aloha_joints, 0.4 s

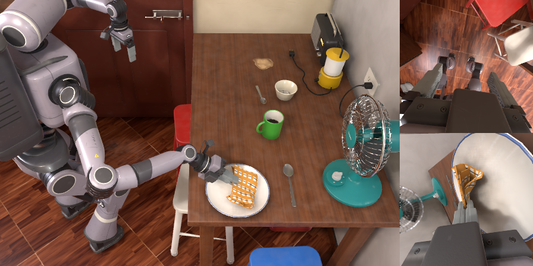R joints 120 119 -131 103 -157 46 -22, 324 -716 66, 50 -64 -58, -36 46 -81, 5. L joints 100 7 -85 88 100 -97 82, 403 -11 205, 0 0 -100, 0 -100 0, 94. Torso joints 301. Camera -295 -1172 1166, 47 47 -75, 71 -70 0
[1.753, 0.125, -1.485, 1.532, 1.749, -1.684, 1.426, 1.00, 2.100, 2.074, -2.292, 1.799, -2.742, 0.811, -0.392, 0.05, 0.301]

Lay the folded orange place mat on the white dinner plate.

[1.752, 0.125, -1.486, 1.533, 1.748, -1.683, 1.426, 1.00, 2.149, 2.156, -2.375, 1.854, -2.846, 0.817, -0.360, 0.04, 0.302]
